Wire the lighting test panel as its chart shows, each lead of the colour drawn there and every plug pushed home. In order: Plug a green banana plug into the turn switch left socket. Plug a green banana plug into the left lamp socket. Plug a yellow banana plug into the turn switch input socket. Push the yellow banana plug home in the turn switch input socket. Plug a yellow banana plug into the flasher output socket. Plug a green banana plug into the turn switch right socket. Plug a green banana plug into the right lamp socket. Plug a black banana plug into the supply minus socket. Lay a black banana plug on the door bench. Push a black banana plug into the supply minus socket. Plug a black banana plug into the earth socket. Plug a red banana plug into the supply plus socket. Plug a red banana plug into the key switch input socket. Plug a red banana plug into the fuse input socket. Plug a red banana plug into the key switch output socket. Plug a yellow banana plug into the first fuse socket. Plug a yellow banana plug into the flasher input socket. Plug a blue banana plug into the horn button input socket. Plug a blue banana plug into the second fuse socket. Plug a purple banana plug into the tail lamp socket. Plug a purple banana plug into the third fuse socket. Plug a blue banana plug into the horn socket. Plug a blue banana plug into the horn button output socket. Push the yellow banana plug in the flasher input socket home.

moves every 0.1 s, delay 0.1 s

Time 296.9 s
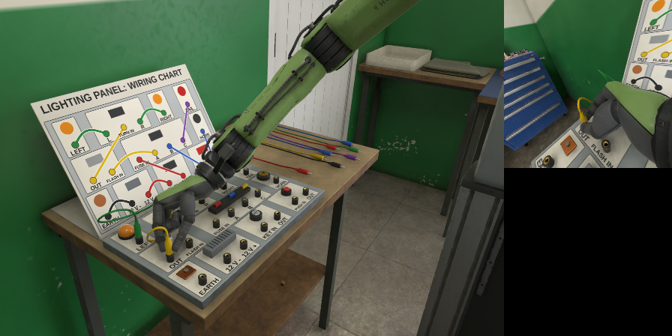C528 R462616389497571429400502507000t516537624i516558626m506545563r490543556e539539451

R501507500
R501506499500501499500t499521491
R501505498500501499500
hold
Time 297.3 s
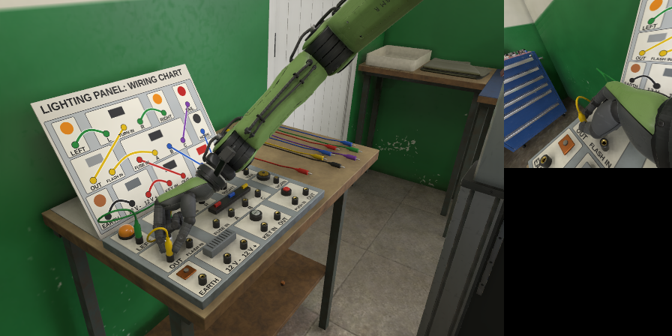C528 R462617390496571429400502508000t519537624i521558626m506545563r489543556e539539450

Rt499521492i499477490
hold
hold
R502505500
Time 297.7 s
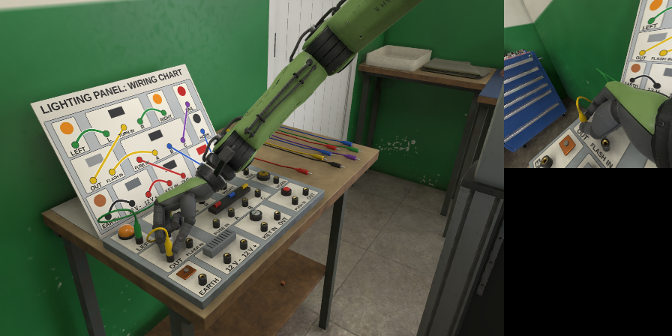C528 R462616389496570429400502508000t517536624i516557626m506545563r490543556e539539450

R502504500
R502502500501499499500
R502501500
R502500500
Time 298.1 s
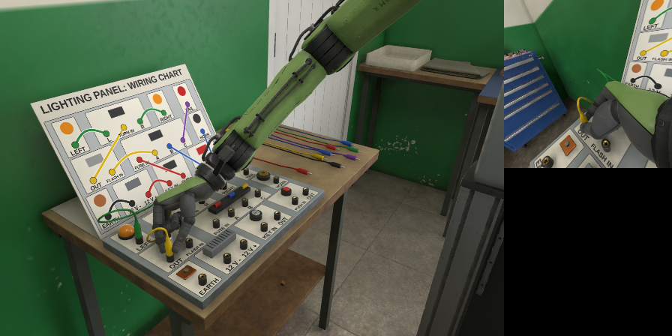C528 R462616389497571429400503507000t516536624i516558626m506545563r490543556e539539451

R502499500500499500500
hold
hold
Rt502515494i503482493
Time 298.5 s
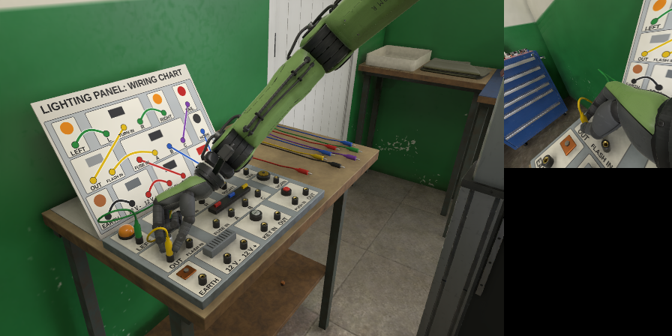C528 R462616389498571429400503506000t515537624i516558626m506545563r490543556e539538451

Rt501505498i501494498
Rt500499500i500501500
Rt500498500i500502500
R501500500t500497500i500503500
Rt500496500i499503499
Rt500494500i499506499m500499505r500498504
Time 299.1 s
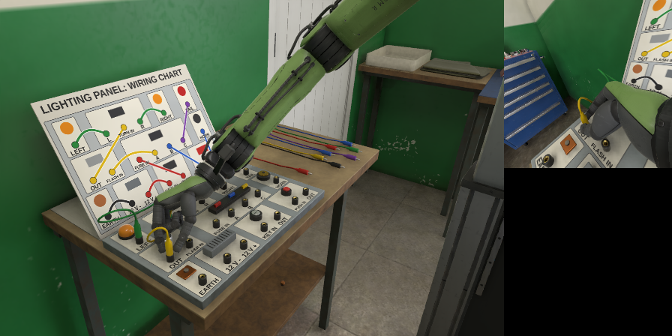C528 R462616389498571429400503506004t515534624i516561626m506545563r490543556e539538451

Ri499504499m500499504r500499505
Ri500502500m500499508r500499505
Rm500500504r500499506
Rm500501504
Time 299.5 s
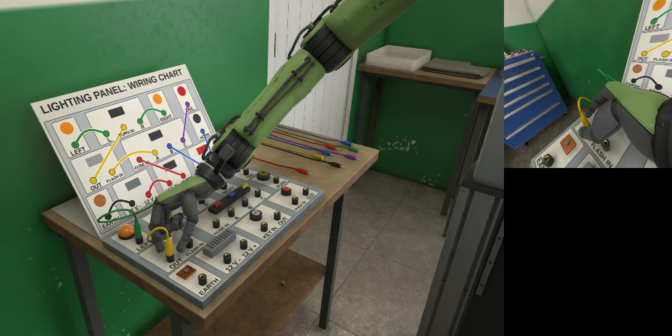C528 R462616389498571429400503506011t515529624i515566625m506544568r490542560e539538451

Ri500499500m500500502r500499504
Rm500500502
Rm500500502
Rm500500502
hold
R500498501501499500500m500500501
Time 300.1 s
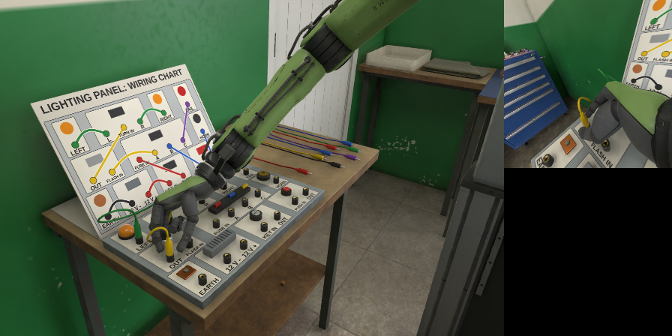C528 R462616389498571429400503506011t515529624i515566626m507544573r490540566e539538451

R499496503
R499493507502496501500
R499490510503494501500
R499485511504491502500
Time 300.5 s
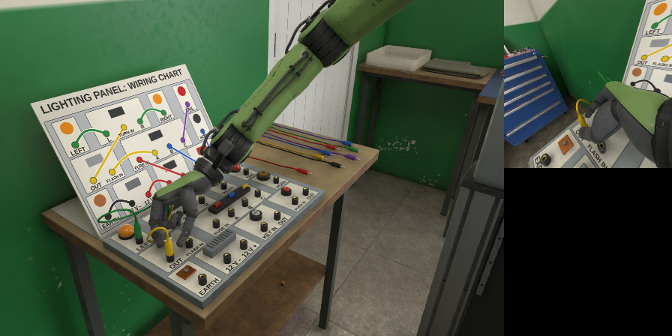C528 R462614392500573431400502502011t515529624i515566626m507544574r490540566e538536453

R500481511504488502500
R502478509504485501500
R504478506503484501500
R505478503501483501500
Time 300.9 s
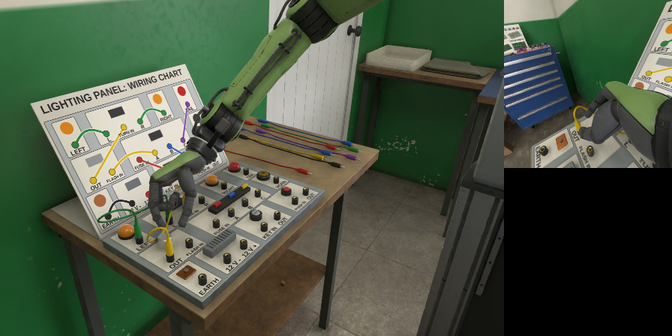C528 R463606396511577437401500483011t515529624i515566626m507544574r490540566e532525457

R507479500500483500500
R509479497499483499500
R510480495498484499500
R511480495497484499500
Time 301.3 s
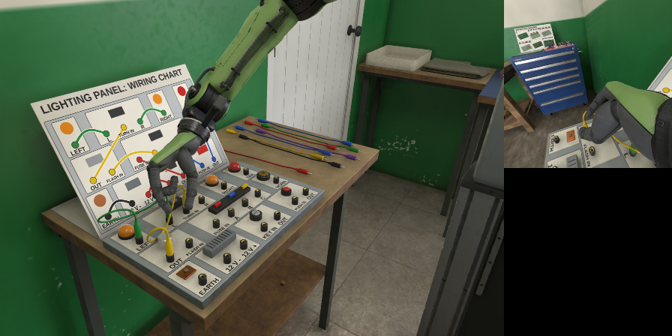C528 R467597395526576441409500460011t515529624i515566626m507544574r490540566e525514458

R511480496496484499500
R510482498496486499500
R508485499497489499500
R505490499498493499500
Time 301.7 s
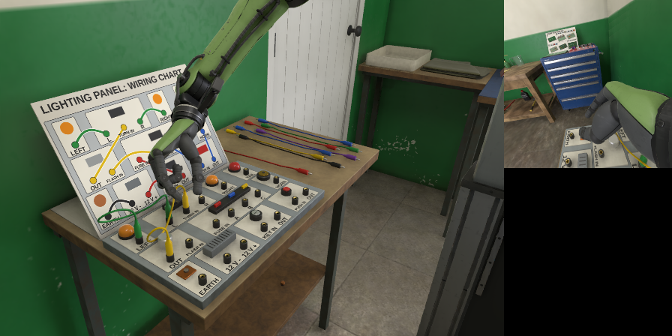C528 R472589394539573444419498441011t515529624i515566626m507544574r490540566e520508456

R504495499499496500500
R502497500
R501499500
R500499500500500500500
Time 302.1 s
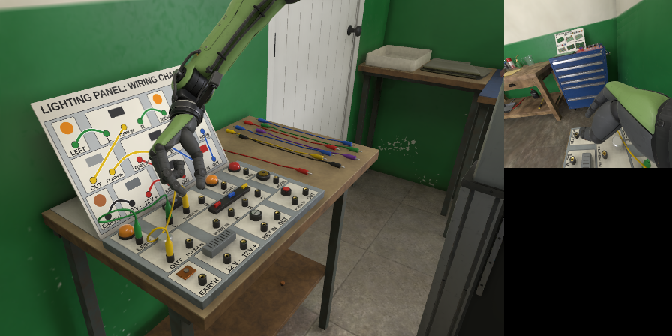C528 R474587394542572446423498437011t515529624i515566626m507544574r490540566e518506456

hold
hold
B500500495
R501500500 B500500486
R501500500 B500500475
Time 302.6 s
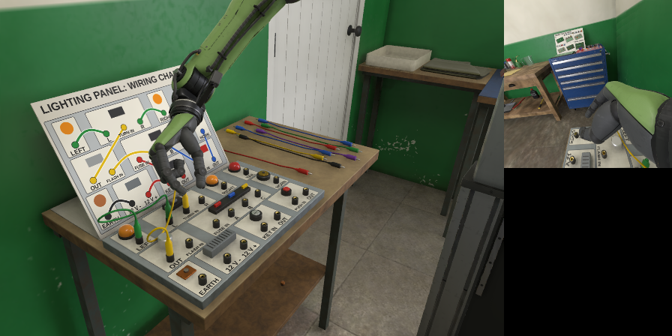C528 R474587395542572445422498437011t515529624i515566626m507544574r490540566e519506456

R501500501 B500500465
B500500456
R500500501 B500500447
R500500501 B500500440
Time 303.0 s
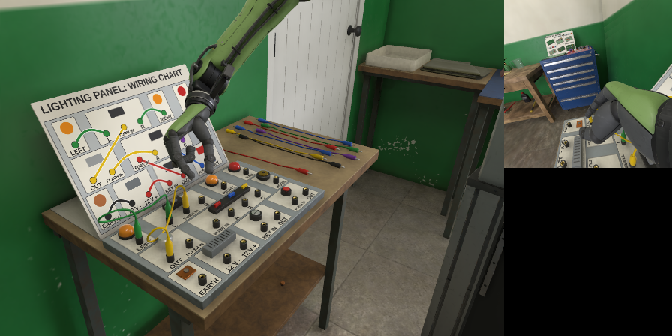C528 R476587411536572441416498446011t515529624i515566626m507544574r490540566e526506465

B500500433
B500500428
R501500500 B500500424
B500500421
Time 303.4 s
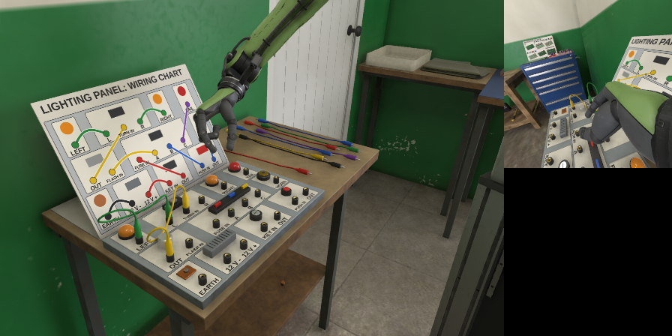C528 R485587440523572435407498465011t515529624i515566626m507544574r490540566e545506481

B500500419
B500500419
B500500419
B500500421
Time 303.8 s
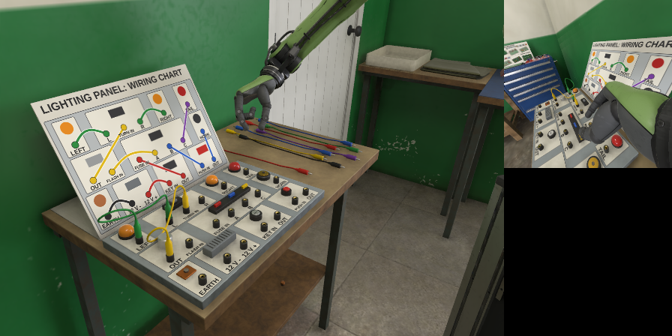C528 R503587470507572431401498488011t515529624i515566626m507544574r490540566e571506496

B500500425
B500500430
B500500436
B500500443
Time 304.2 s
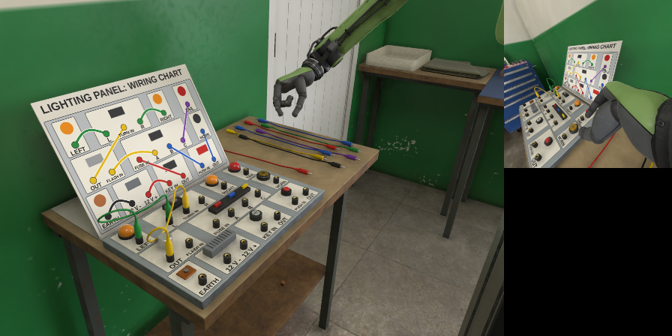C528 R526587493491572431401498510011t515529624i515566626m507544574r490540566e598506504

B500500451
B500500460
R499499499 B500500469
B500500479
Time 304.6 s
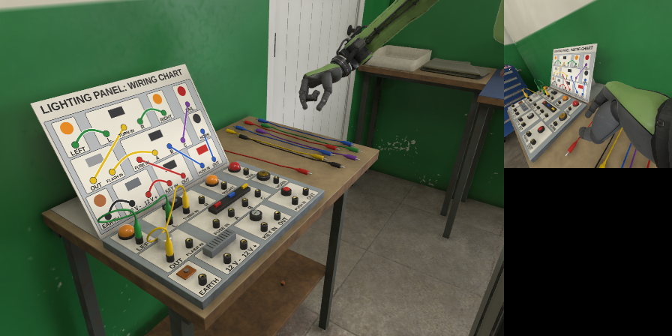C528 R542587504482572433403498524011t515529624i515566626m507544574r490540566e617506505

B500500490
R499500499
hold
hold
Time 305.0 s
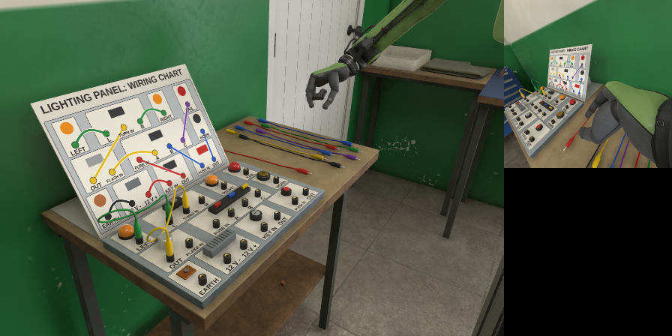C528 R545587506480572434404498526011t515529624i515566626m507544574r490540566e621506505

hold
R500500500
R499501501502500500500
R497503502505500499500
R495506504509501498500
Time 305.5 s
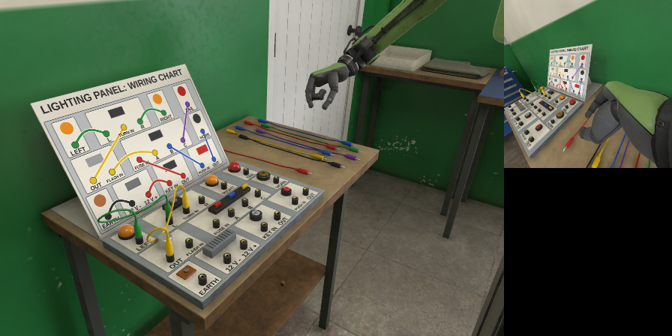C528 R545587506480573434404497526011t515529624i515566626m507544574r490540566e621506505

R493509506512501498500
R491511507516501498500
R489512509518501497500
R489510510519502497500
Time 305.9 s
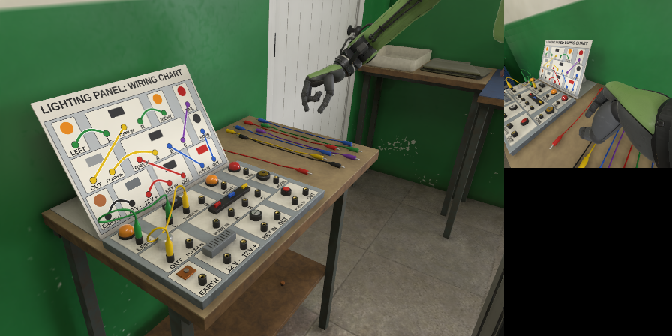C528 R542592509482584448404496527011t515529624i515566626m507544574r490540566e620504506

R490509510519502497500
R492508510519502497500
R494507510519503497500
R495507510519505497500
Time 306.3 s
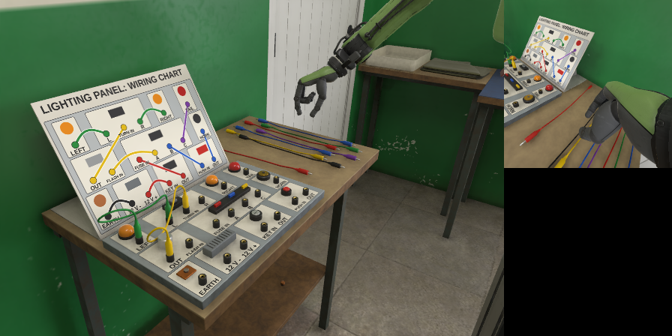C528 R538597514485595474404493528011t515529624i515566626m507544574r490540566e618501507

R497506509519506497500
R499504509518507497500
R501503510516508497500
R503502510515510497500
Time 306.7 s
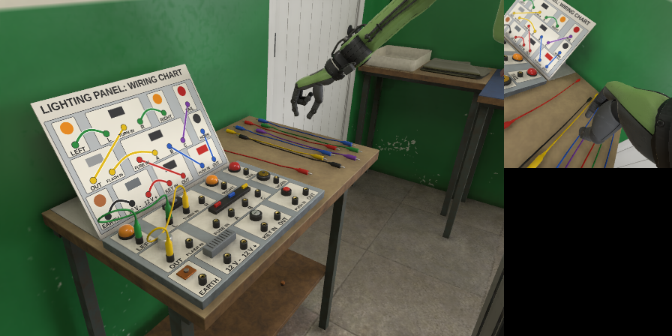C528 R537600520489599502406489533011t515529624i515566626m507544574r490540566e619503506

R504501509515511497500
R506500508514513496500
R508500509512514496500
R509500509511515495500
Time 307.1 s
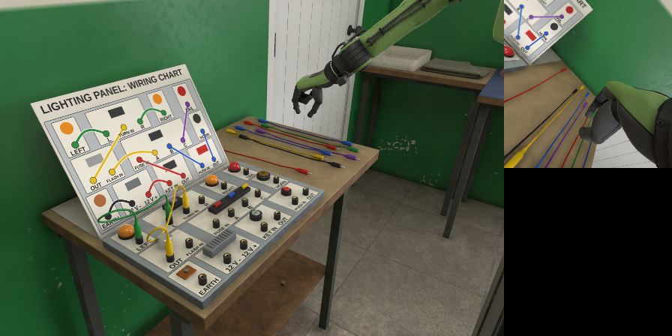C528 R539601525497597524412485545011t515529624i515566626m507544574r490540566e623510504

R510500508510516494500
R511500507508516493500
R511499507507516493500
R511499506505517492500
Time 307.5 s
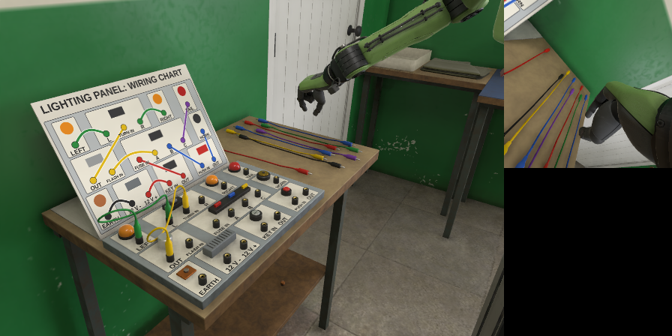C528 R544601530512592537423485562011t515529624i515566626m507544574r490540566e625521499

R511500505504517492500
R513501504503517491500
R514500503502517490500
R513501502501517490500
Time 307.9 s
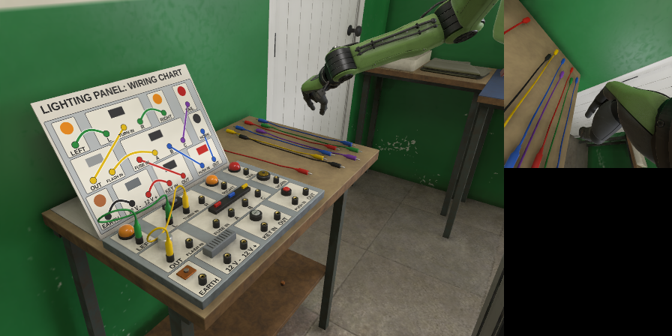C528 R550601533532587537439489579011t515529624i515566626m507544574r490540566e622532493

R513501502500517490500
R513501502499516489500
R514501502498516489500
R514501501497516489500
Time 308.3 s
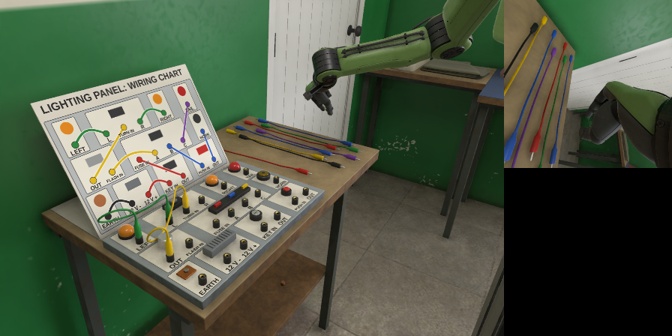C528 R556602533553581526460497591011t515529624i515566626m507544574r490540566e615540489

R514501500497516490500
R514501500497516490500
R514501500496516490500
R514502499496516491500
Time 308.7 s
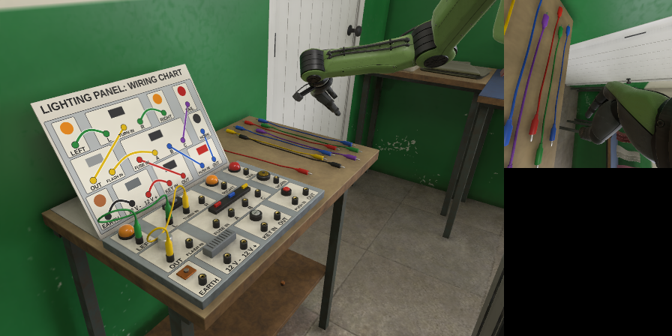C528 R563603533569573507483506598011t515529624i515566626m507544574r490540566e606544486

R513503497496516492500
R513504496497517493500
R512505495498518494500
R511507493499519495500
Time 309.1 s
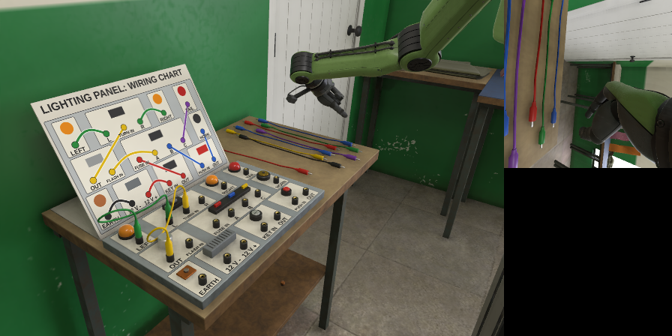C528 R570605531576563485509513599011t515529624i515566626m507544574r490540566e597546484

R511509490500518495500
R510510489501518496500
R509511490503518497500
R507512490504517498500
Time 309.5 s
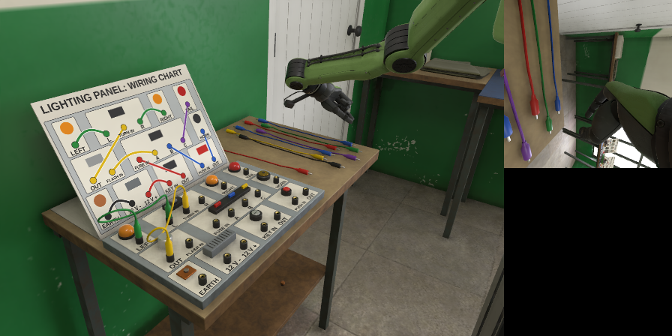C528 R575608527573558464537512592011t515529624i515566626m507544574r490540566e589546482

R506511490505515498500
R504509491506512498500
R503507493505509499500
R502505496503506500500
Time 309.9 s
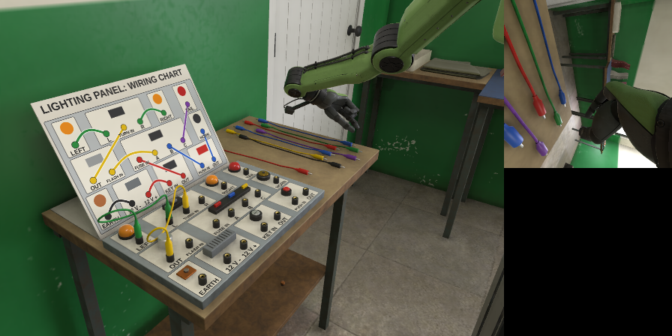C528 R577613523565559452557504582011t515529624i515566626m507544574r490540566e582546480

R501502498502504500500
R500501499
hold
hold
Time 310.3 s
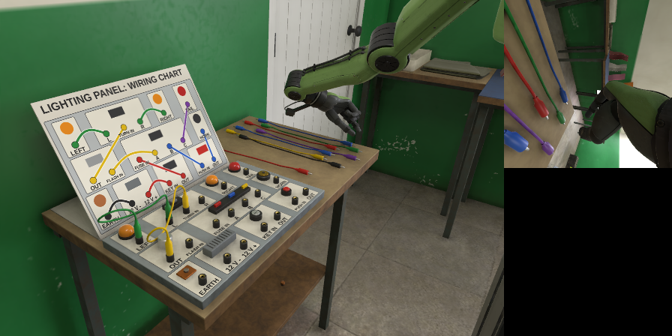C528 R578614521562560450562501578011t515529624i515566626m507544574r490540566e580545479

hold
hold
hold
R501500500
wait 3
R500502499501500500500
R500505499502499501500
R500511498503498503500
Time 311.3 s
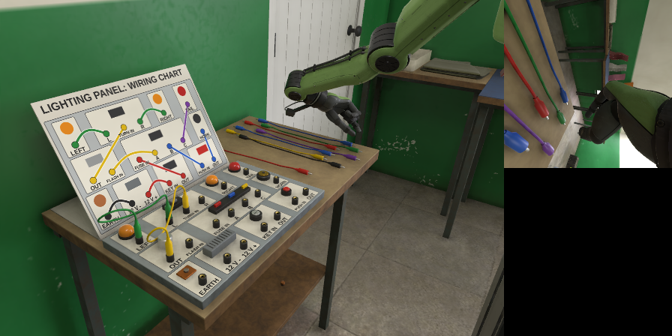C528 R578615521562560450562501578011t515529624i515566626m507544574r490540566e580546479

R500516498503498504500
R500517498503498504500
R500516498504498504500
R500515499504498504500
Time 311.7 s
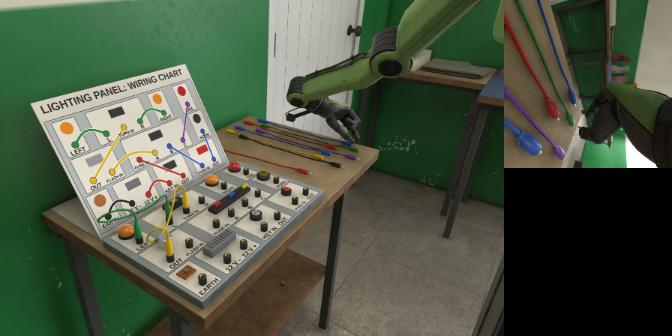C528 R578621521561565455560500580011t515529624i515566626m507544574r490540566e581548478

R500513499503499504500
R500511499502500503500
R500508499501500502500
R499505500501500502500
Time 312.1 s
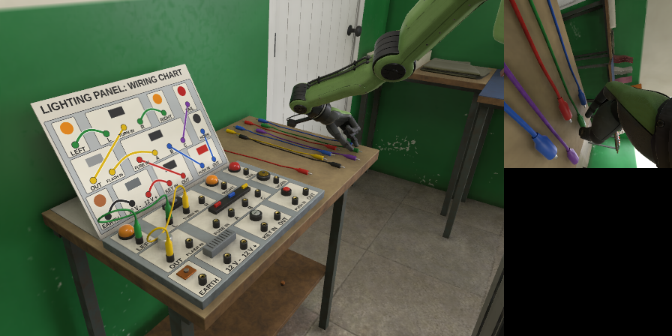C528 R578626521558570459559499581011t515529624i515566626m507544574r490540566e582549476

R500503500
hold
Rt500500501
hold
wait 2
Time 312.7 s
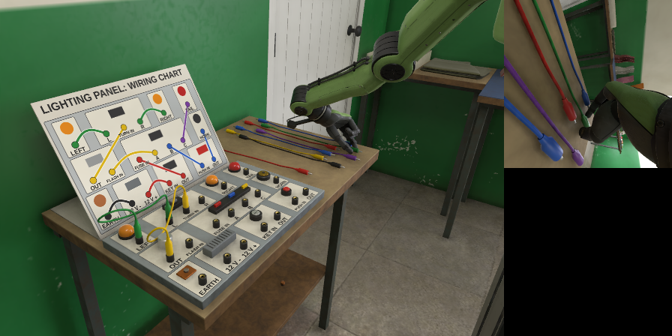C528 R577628521557571459559500581011t514529625i515565626m507544574r490540566e582549476

R501501500t501505500i501495500
Rt501506500i501494500
Rt501506500i501494500
Rt501506500i501492500
Rt500506499i501492499
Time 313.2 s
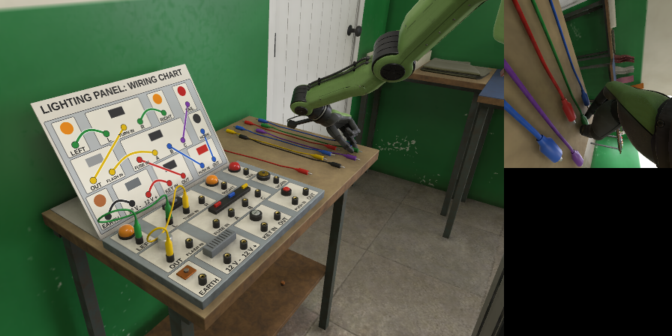C528 R578628521557571459559499581005t515533625i515563626m507544574r490540566e582549476

R500502499t500506499i501491499
Ri502491497
Rt502513496i503482494m500500498r500500498
Rt503521491i505475489m500500497r500500497
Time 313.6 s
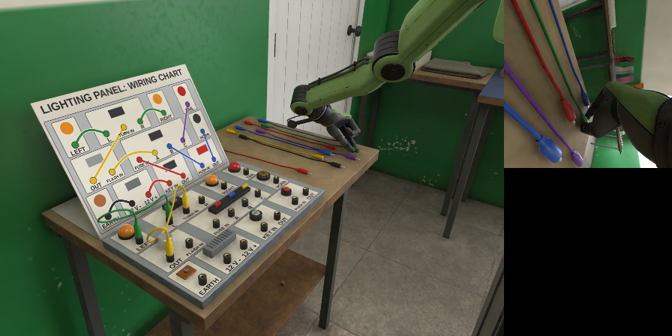C528 R578628521557571459559499581001t515536625i515560627m507544574r490540566e582549476

Rt503524490i505474489m500500497
Rm500500497r500500497
Ri505474489m500500497r500500497
R499501499m500500497
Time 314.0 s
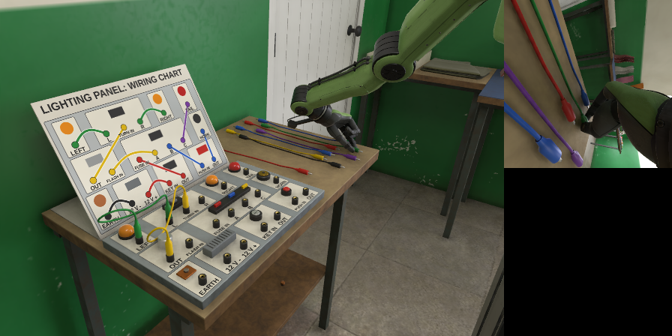C528 R578628521557571459559499581000t515537624i516559626m507544570r490540563e582549476

R499499500m500500497r500501497
R499495500499501499500
R498491501499502498500t502520492i504477491m500500497r500501497
R498489501500503498500t502513496i503484495m500500497
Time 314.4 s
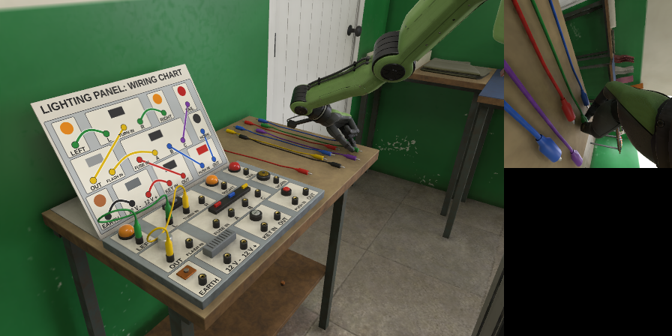C528 R578627521557571459559499581000t515537624i516559626m507544567r490541559e582549476

R498488501500503498500t502511496i502486495m500500497r500501498
R498488502500503498500i500486495m500501498
R499488502499503498500r500501499
R500490502499502498500t502513496i501487496
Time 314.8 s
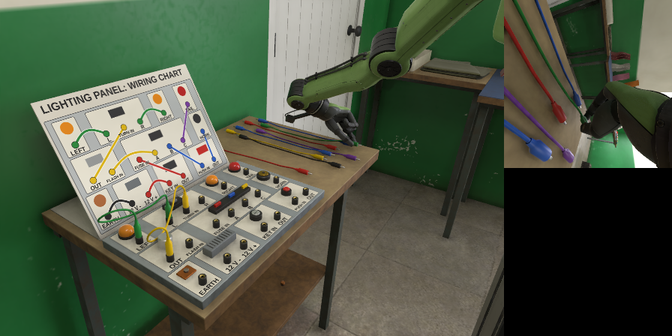C528 R577622522558569456562498578001t515536625i517558626m507544563r490542556e580548477

R500494501500501499500
R500497500
hold
hold
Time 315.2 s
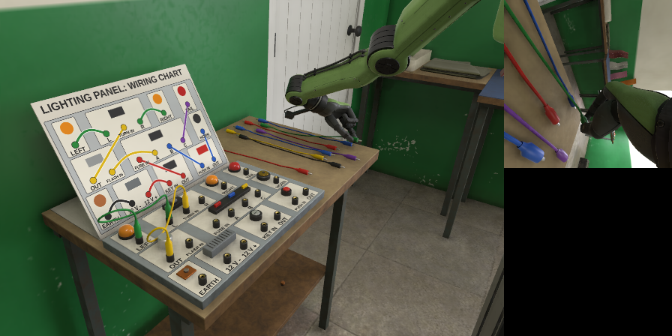C528 R577619522558568455564497577001t515536625i516558627m507545563r490543556e580547478

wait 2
R500499500
R500495500e499494500
R500487500e499486500
R500479499e500480500
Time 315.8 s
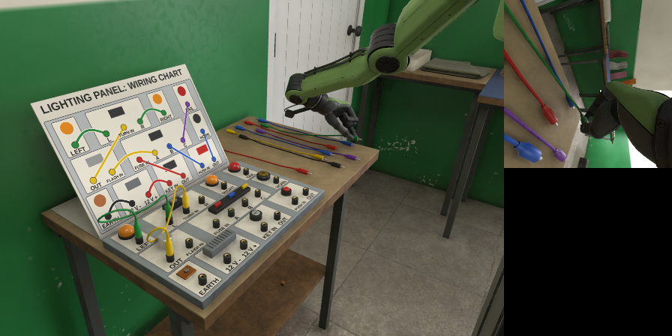C528 R577618522558568455564497577001t515536625i516558627m507545563r490543556e580546478

R500474499e501478500
R501473499e501477501
R501475499e501477501
R501480499e498478499
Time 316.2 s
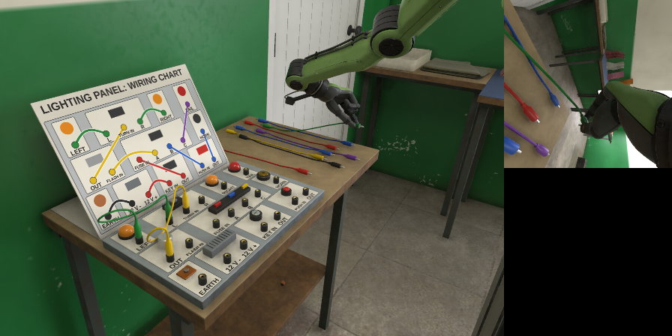C528 R577607522558567455564497577001t515536625i516558627m507545563r490543556e580536478

R500488499
hold
R500500500
hold
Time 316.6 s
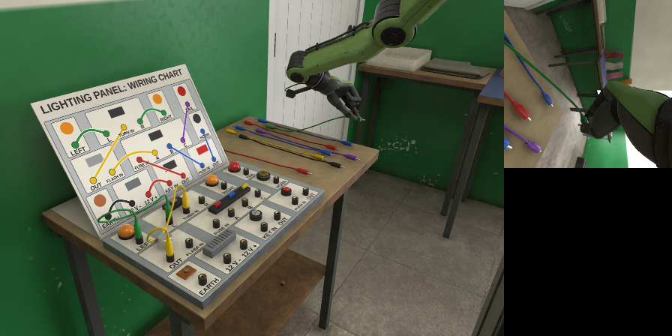C528 R577603522558567455564497577001t515536625i516558627m507545563r490543556e580531478

hold
hold
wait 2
R498498501500499501500
R496495503500497502500
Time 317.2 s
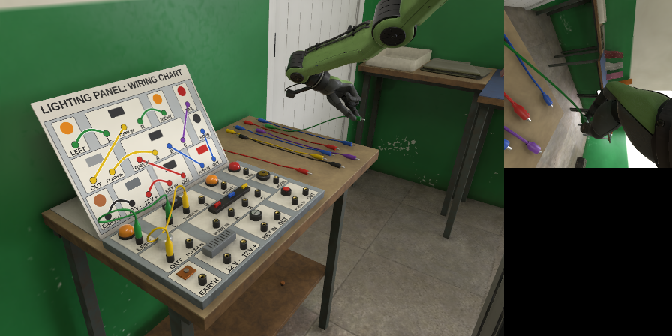C528 R577603522558568455564497577001t515536625i516558627m507545563r490543556e580531478

R492491505501493503500
R489486508502490503500
R488481510503487504500
R488476512504485504500
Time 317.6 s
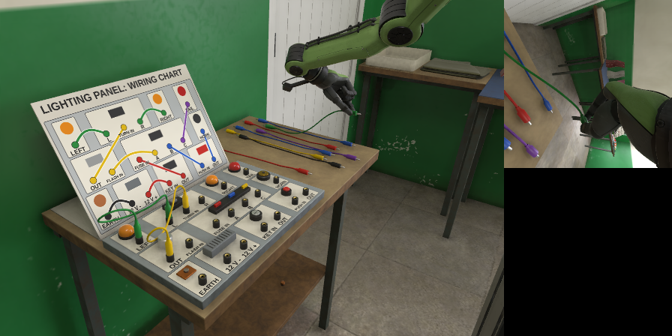C528 R573598525560571463555498584001t515536625i516558627m507545563r490543556e584530479

R489473513505484504500t503514496i502486495
R491470514506484503500t503516495i503483494
R493468513507483503500t503514496i502486495
R494468511508483502500t502513496i502487496
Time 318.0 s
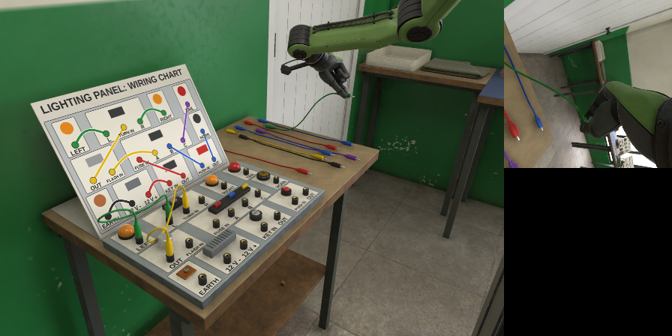C528 R568586532562577484533493594001t516536625i516558626m507545563r490543556e595529483

R495467509508484501500t502514495i502486495
R496466509508484500500t501513496i502487496
R496465507508484500500t501514495i502486495
R497465506509484499500t501512496i502487495
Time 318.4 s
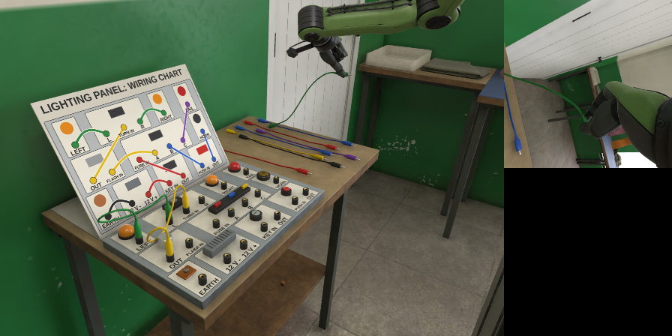C528 R565572537561578509509482598001t516536625i516558627m507545563r490543556e606523490

R498464505509485497500
R498464505509486496500i502487496
R497468504509488496500t502513496
R497473503508490497500
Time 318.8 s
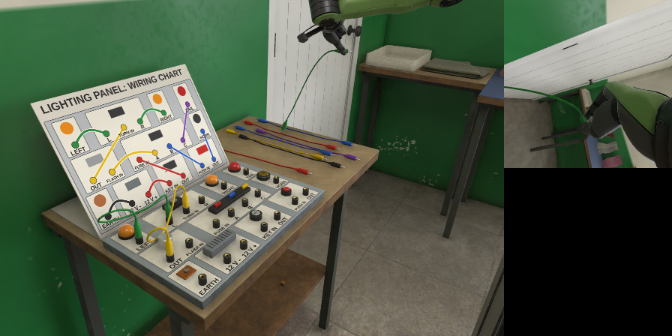C528 R564556540559574533486470594001t516536625i516558626m507545563r490543556e613511497

R496477502506491497500
R495477501505491497500
R494477498505491498500
R491476494506489499500
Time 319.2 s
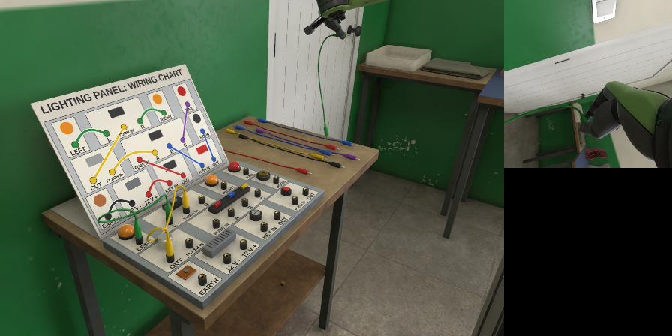C528 R562546541557567548472461588001t516536625i516558627m507545563r490543556e615502503

R487476489506487500500
R483478484505486501500
R482482482503487503500
R482487482501488503500
